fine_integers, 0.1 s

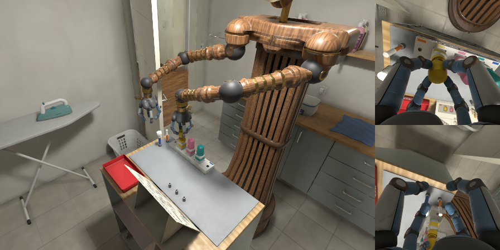R 539 -598 193, 0 0 -100, -92 40 0, 62, tips 0 -41 179, 41 0 178, 0 41 179, -41 0 179. L 460 -328 178, 0 1 -100, -89 46 1, 40, tips 0 30 178, 30 0 178, 0 -30 178, -31 1 177. Base. Camera 1236 554 1058, -56 -60 -57, -74 67 2
53857,-59828,19258,-17179,26256,16,6228,0,-4102,17898,4078,16,17849,35,4086,17867,-4101,24,17909,45953,-32815,17789,-16247,26851,221,4048,0,2965,17802,2961,36,17785,-8,-3043,17773,-3063,54,17749,0,0,0

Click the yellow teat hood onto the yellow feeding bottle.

53912,-59681,19314,-17188,26256,8,6228,0,-4124,17905,4077,24,17849,89,4122,17801,-4108,71,17836,46165,-32619,16910,-16252,26876,43,2566,0,1539,17118,1064,-57,16884,-109,-1127,16855,-1116,27,16770,2,0,2
